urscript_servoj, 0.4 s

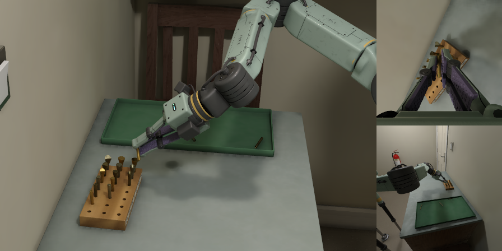R joints 42 108 -92 124 52 -78 -23, 785 128 104, 77 -5 -64, -59 -45 -67, 7. Torso joints 600. Base. Camera 635 1270 790, 4 -87 -49, -100 -7 4
servoj([0.7298, 1.8776, -1.6141, 2.1701, 0.9018, -1.3687, -0.4095])
rq_move(240)
set_torso([0.600])
set_base([0.000, 0.000, 0.0000])

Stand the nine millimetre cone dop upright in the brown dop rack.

servoj([0.6236, 1.8695, -1.6926, 2.1872, 0.7095, -1.4470, -0.5374])
rq_move(255)
set_torso([0.603])
set_base([0.000, 0.000, -0.0002])
